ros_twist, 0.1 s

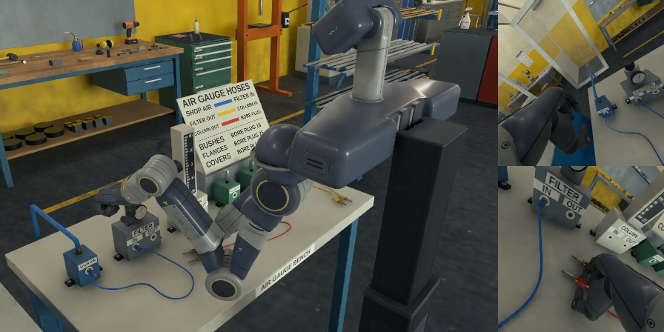R 465 89 -5, 3 8 -100, 97 -25 1, 8, tips 18 30 106, 18 64 108, 6 43 74, -10 40 66, -22 39 60. L 467 361 272, 25 5 -97, -95 -17 -26, 12, tips 17 -28 107, 18 -66 108, 7 -44 74, -10 -40 66, -21 -39 59. Base. Camera -367 817 850, 60 -67 -43, -74 -67 1

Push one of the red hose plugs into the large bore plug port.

right_twist: {linear: {x: 0.000, y: 0.000, z: 0.000}, angular: {x: 0.00, y: 0.00, z: 0.00}}
right_gripper: {position: 0.002}
right_thumb: {thumb_x: 0.000, thumb_y: 0.000, thumb_z: 0.000}
right_index: {index_x: 0.009, index_y: -0.011, index_z: -0.002}
right_middle: {middle_x: 0.000, middle_y: 0.000, middle_z: 0.000}
right_ring: {ring_x: 0.000, ring_y: 0.000, ring_z: 0.000}
right_little: {little_x: 0.000, little_y: 0.000, little_z: 0.000}
left_twist: {linear: {x: 0.000, y: 0.000, z: 0.000}, angular: {x: 0.00, y: 0.00, z: 0.00}}
left_gripper: {position: 0.012}
left_thumb: {thumb_x: 0.000, thumb_y: 0.000, thumb_z: 0.000}
left_index: {index_x: 0.000, index_y: 0.000, index_z: 0.000}
left_middle: {middle_x: 0.000, middle_y: 0.000, middle_z: 0.000}
left_ring: {ring_x: 0.000, ring_y: 0.000, ring_z: 0.000}
left_little: {little_x: 0.000, little_y: 0.000, little_z: 0.000}
cmd_vel: {linear: {x: 0.000, y: 0.000}, angular: {z: 0.00}}
